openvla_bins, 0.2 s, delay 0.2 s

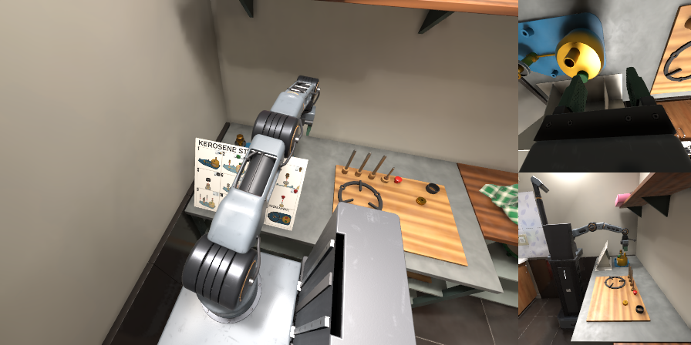R 165 -179 912, 0 61 79, 97 18 -14, 64. Base. Head -75 52. Camera 835, 0 -61 -79

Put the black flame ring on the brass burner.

128 128 128 128 128 128 173 92 128 128 128 128
